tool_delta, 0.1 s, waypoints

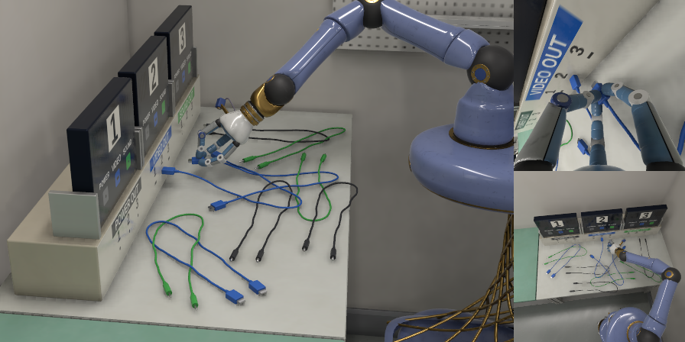R -130 792 1777, -75 65 -15, 64 76 11, 10, tips 0 -6 142, 16 3 146, -16 4 146. Base. Camera 1645, 0 42 91, 100 -1 0

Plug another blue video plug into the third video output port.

R523484527498515513491t500503499i482498492m518497492
